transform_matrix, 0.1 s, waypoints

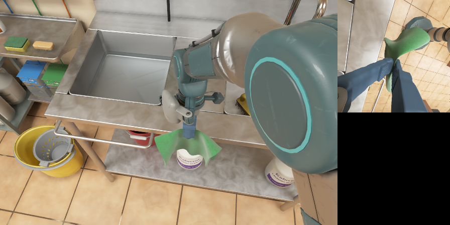R 501 264 969, -16 -1 -99, -98 -6 16, 4. Camera 162 234 1623, 52 13 -85, 17 -98 -4
matrix: 0.062 -0.985 -0.163 0.501 -0.998 -0.061 -0.009 0.264 -0.001 0.163 -0.987 0.969; gripper: 0.004

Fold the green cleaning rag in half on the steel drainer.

matrix: 0.123 -0.978 -0.171 0.527 -0.992 -0.121 -0.017 0.262 -0.004 0.172 -0.985 0.954; gripper: 0.000
